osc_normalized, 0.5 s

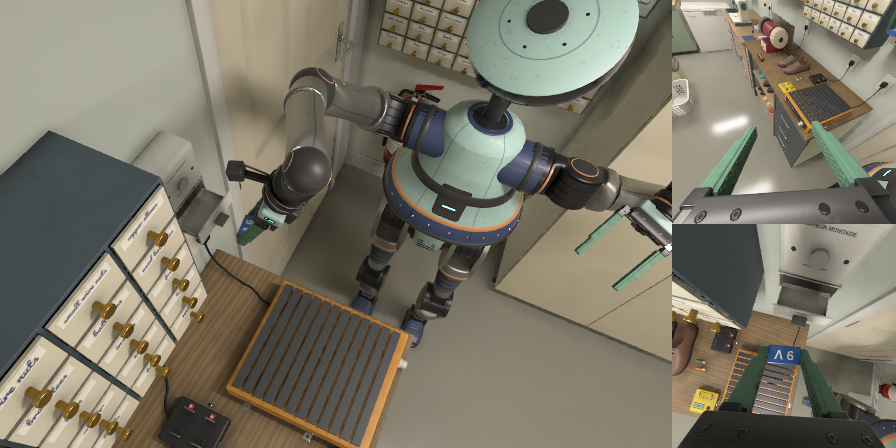R 514 -336 1360, 7 -44 -89, -99 -16 0, 45. L 295 282 1343, 71 -40 -58, -39 -91 16, 80. Camera 865 -78 2079, -50 -14 -85, -40 92 8

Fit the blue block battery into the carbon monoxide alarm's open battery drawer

[-0.064, -0.360, 0.099, -0.002, 0.001, -0.216, 0.12, 0.000, 0.000, 0.000, 0.000, 0.000, 0.000, -1.00]
